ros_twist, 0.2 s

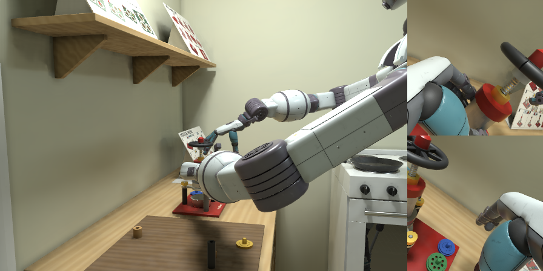R 757 -314 195, 17 4 -98, 96 22 17, 119, tips 21 -14 152, 30 130 154, 6 130 154. L 782 -126 146, 5 -94 -35, -100 -6 0, 43, tips 21 -25 153, 31 -88 154, 6 -89 155. Base. Camera 281 1089 457, 37 -92 -12, -93 -37 -1

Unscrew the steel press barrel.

right_twist: {linear: {x: 0.000, y: 0.000, z: 0.000}, angular: {x: 0.00, y: 0.00, z: 0.00}}
right_gripper: {position: 0.119}
right_thumb: {thumb_x: 0.000, thumb_y: 0.000, thumb_z: 0.000}
right_index: {index_x: 0.000, index_y: 0.000, index_z: 0.000}
right_middle: {middle_x: 0.000, middle_y: 0.000, middle_z: 0.000}
left_twist: {linear: {x: -0.003, y: -0.003, z: 0.006}, angular: {x: 0.01, y: 0.02, z: 0.65}}
left_gripper: {position: 0.028}
left_thumb: {thumb_x: 0.000, thumb_y: 0.000, thumb_z: 0.000}
left_index: {index_x: 0.000, index_y: 0.000, index_z: 0.000}
left_middle: {middle_x: 0.000, middle_y: 0.000, middle_z: 0.000}
cmd_vel: {linear: {x: 0.000, y: 0.000}, angular: {z: 0.00}}
